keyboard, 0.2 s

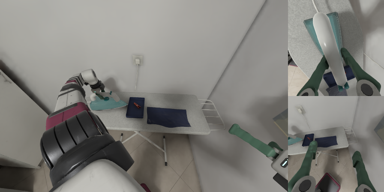R 298 289 127, 8 55 83, 90 31 -30, 100. L -308 569 583, 7 98 20, 6 -20 98, 28. Camera 1566, 0 70 71, 100 0 0

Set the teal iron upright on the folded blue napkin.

L> f1 s1 x28
